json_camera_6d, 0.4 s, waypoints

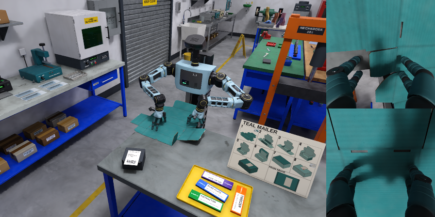R -31 123 1620, -2 86 51, 50 -43 75, 112, tips 19 -66 131, 19 66 131, -19 66 131, -19 -66 131. L 241 120 1604, -17 80 58, -85 -41 32, 85, tips 18 50 131, 19 -51 131, -19 -50 131, -19 50 131. Base. Camera 950, 2 -86 -51
{"right": {"position": [-0.031, 0.123, 1.620], "rotation": [-0.867, -0.272, 0.418, 0.498, -0.433, 0.751], "gripper": 0.112, "thumb": [0.019, -0.066, 0.131], "index": [0.019, 0.066, 0.131], "middle": [-0.019, 0.066, 0.131], "ring": [-0.019, -0.066, 0.131]}, "left": {"position": [0.241, 0.120, 1.604], "rotation": [-0.493, 0.440, -0.751, -0.853, -0.414, 0.318], "gripper": 0.085, "thumb": [0.018, 0.050, 0.131], "index": [0.019, -0.051, 0.131], "middle": [-0.019, -0.050, 0.131], "ring": [-0.019, 0.050, 0.131]}, "base": [0.000, 0.000, 0.000]}

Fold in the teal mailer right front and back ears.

{"right": {"position": [-0.031, 0.127, 1.623], "rotation": [-0.867, -0.271, 0.419, 0.498, -0.434, 0.751], "gripper": 0.112, "thumb": [0.019, -0.065, 0.132], "index": [0.019, 0.065, 0.131], "middle": [-0.019, 0.063, 0.132], "ring": [-0.019, -0.063, 0.132]}, "left": {"position": [0.217, 0.116, 1.617], "rotation": [-0.493, 0.437, -0.753, -0.853, -0.414, 0.318], "gripper": 0.084, "thumb": [0.018, 0.051, 0.131], "index": [0.019, -0.051, 0.131], "middle": [-0.019, -0.051, 0.131], "ring": [-0.019, 0.050, 0.131]}, "base": [0.000, 0.000, 0.000]}
